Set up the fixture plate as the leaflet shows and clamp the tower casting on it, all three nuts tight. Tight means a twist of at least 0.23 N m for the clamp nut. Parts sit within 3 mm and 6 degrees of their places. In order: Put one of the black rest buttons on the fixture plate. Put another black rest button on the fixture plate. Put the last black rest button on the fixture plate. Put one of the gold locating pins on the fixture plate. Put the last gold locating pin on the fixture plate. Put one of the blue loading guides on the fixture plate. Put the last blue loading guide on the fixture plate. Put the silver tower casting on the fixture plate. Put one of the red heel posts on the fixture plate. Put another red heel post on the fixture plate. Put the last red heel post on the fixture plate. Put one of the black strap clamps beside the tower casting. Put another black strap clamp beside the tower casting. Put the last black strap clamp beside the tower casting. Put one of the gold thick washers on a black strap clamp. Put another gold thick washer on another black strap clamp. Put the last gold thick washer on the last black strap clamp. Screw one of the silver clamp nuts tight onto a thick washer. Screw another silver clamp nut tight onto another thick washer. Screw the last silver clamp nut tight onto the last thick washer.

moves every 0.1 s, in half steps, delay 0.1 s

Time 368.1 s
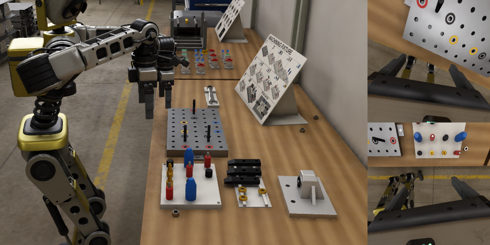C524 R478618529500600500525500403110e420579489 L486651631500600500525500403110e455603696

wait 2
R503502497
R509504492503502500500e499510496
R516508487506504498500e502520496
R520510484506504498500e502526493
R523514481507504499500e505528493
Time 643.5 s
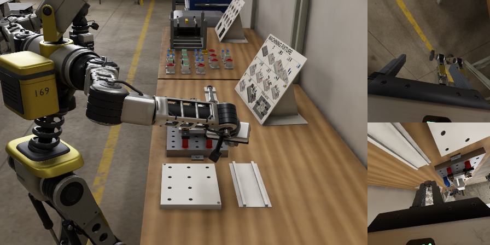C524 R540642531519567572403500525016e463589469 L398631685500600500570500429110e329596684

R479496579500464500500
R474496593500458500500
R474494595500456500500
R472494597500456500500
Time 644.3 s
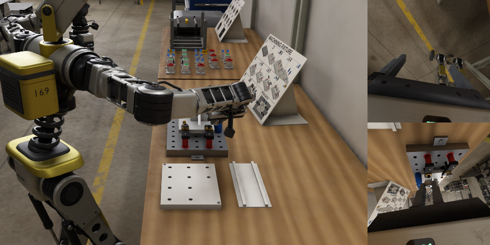C524 R529641567476567570405500468016e489594480 L398631685500600500570500429110e329596684

R484504559500472500500
R489510534500484500500
R496514514500494500500
R498514501
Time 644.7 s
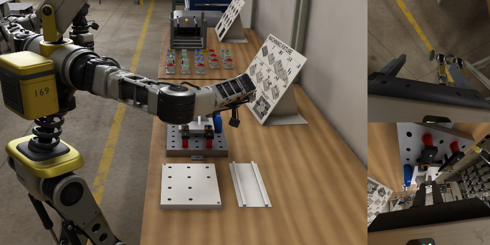C524 R526642580462567563414500449016e500598490 L398632685500600500570500429110e329596684

R502508499
R502504499
hold
hold
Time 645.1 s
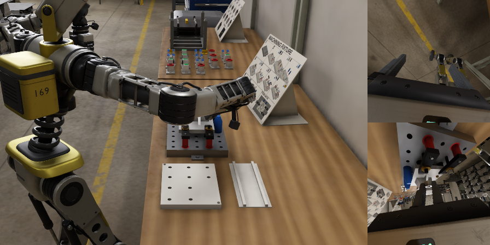C524 R526644581462567563414500448016e501598491 L398631685500600500570500429110e329596684

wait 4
R501500502
hold
hold
hold
R500510500
R500522500
R500524500
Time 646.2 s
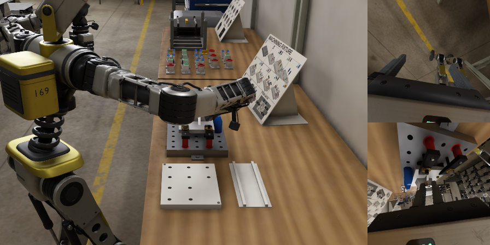C524 R526645581462567563414500448016e501598491 L398631685500600500570500429110e329596684

R498522501
R498516501
R500512500
R500508500
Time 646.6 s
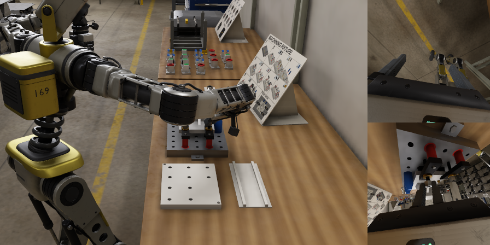C524 R526649581462567563414500448016e501599491 L398631685500600500570500429110e329596684

R500508500
R500510500
R500510500
R501506502
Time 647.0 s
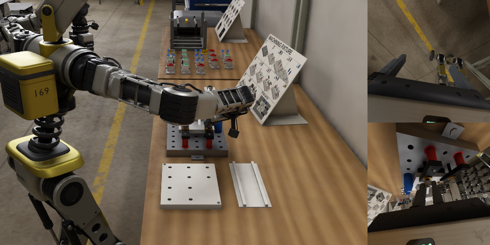C524 R525650581461567563415500448016e501599491 L398631685500600500570500429110e329596684

hold
hold
R501506502500500500515
R501506502500500500511
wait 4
R500498500497500497500
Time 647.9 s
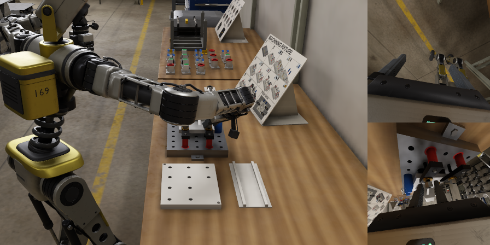C524 R526651581461567563415500448027e502599492 L398632685500600500570500429110e329597684

R500500500489500493500
R500500500480500488500
R500500500471500483500
R500500497465500479500
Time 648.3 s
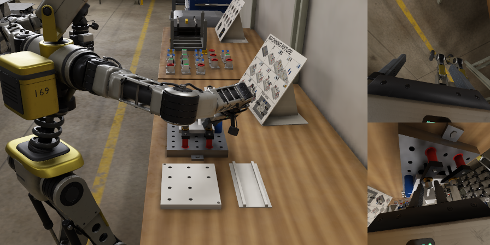C524 R526651581465573558415500448027e502599492 L398631685500600500570500429110e329596684

R502502499464500478500
R502502499464500478500
R502500499464500478500
R502500499464496478500
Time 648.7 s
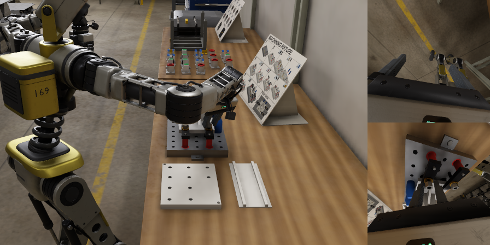C524 R526652580478590536415500448027e505600496 L398631685500600500570500429110e329596684

R500502500464490478500e529498543
R500502500467470475500
R500502497472440474500
R500502497481418479500
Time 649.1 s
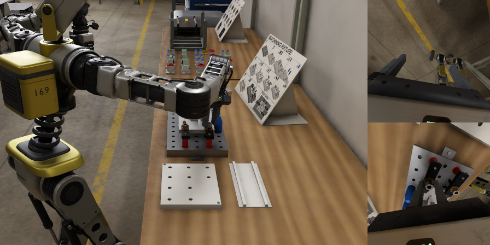C524 R526652580493599511420501439027e511600505 L398631685500600500570500429110e329596684

R500500500491408489500
R500500500497404497500
R500500500498402501500
R500500500498402501500
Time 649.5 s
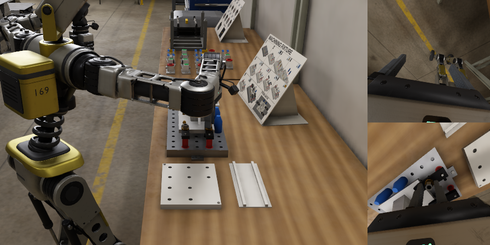C524 R526652580501600500474500403027e513600509 L398631685500600500570500429110e329596684

R500500500500404500500e502492499
R500500500500404500500
R500500500500404500500
R500500500500402500500
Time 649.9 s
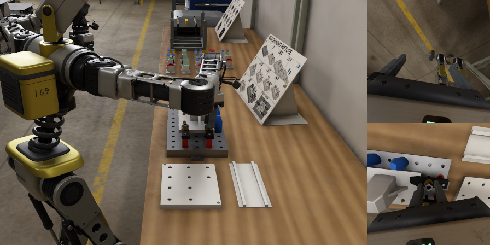C524 R526652580500600500544500410027e513600509 L398632685500600500570500429110e329597684

R500500500500402500500
R500500500500404500500
R500500500500404500500
R500500500500402500500
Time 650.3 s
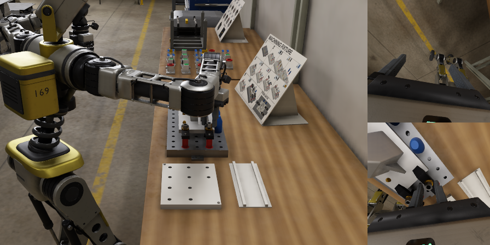C524 R526652580500600500592500461027e513600509 L398631685500600500570500429110e329597684

R500500500500402500500
R500500500500402500500e501494502
R500500500499404498500
R500500500499404498500
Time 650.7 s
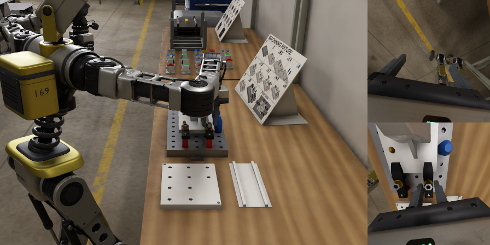C524 R526652580500600500595500532027e513600509 L398631685500600500570500429110e329596684

R500500500500402500500
R500500500500402500500
R500500500500404500500
R500500500500404500500
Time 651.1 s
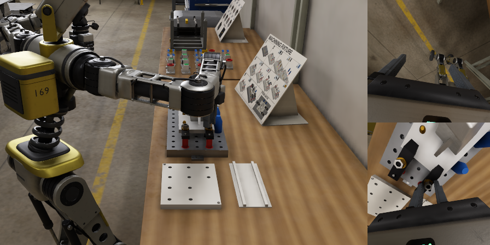C524 R526652580500600500551500586027e513600509 L398631685500600500570500429110e329596684

R500500500500402500500
R500500500500402500500e501496502
R500500500500404500500
R500500500500404500500
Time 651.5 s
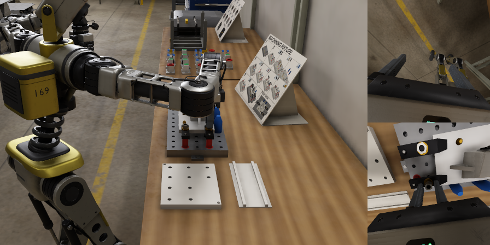C524 R526652580500600500481500598027e513600509 L398632685500600500570500429110e329596684

R500500500500402500500
R500500500500412500500
R500500500500432500500
R500500500500458500500
